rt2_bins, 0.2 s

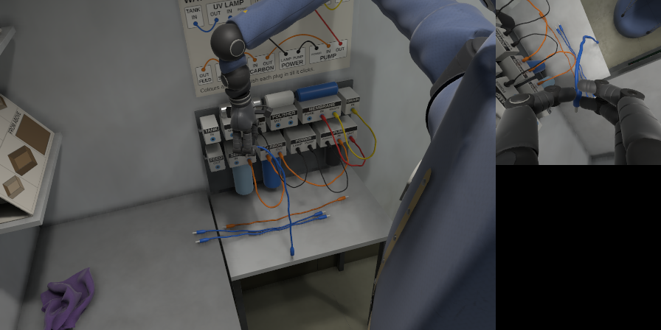R 629 -437 1163, -1 -14 -99, -13 98 -14, 2, tips 0 -15 158, 15 7 162, -15 12 160. Base. Camera 152 473 1883, 38 -70 -61, -91 -41 -9

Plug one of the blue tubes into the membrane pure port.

0 119 107 123 127 127 110 255 128 128 128 128 128 128 128 128 128 128 128 128
